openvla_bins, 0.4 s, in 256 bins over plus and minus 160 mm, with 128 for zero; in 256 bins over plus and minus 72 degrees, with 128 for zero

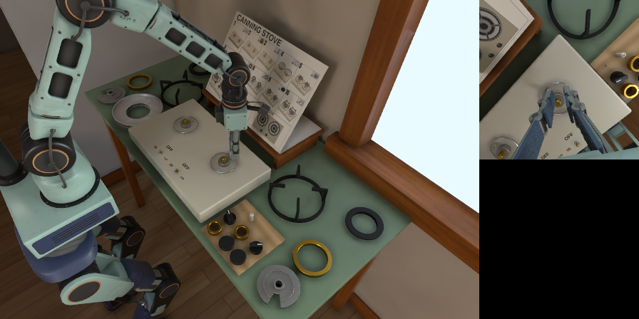R -16 -30 1045, -1 66 75, 14 74 -66, 21. Base. Camera 895, 1 -66 -75

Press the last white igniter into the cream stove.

151 194 89 128 135 135 38 128 128 128
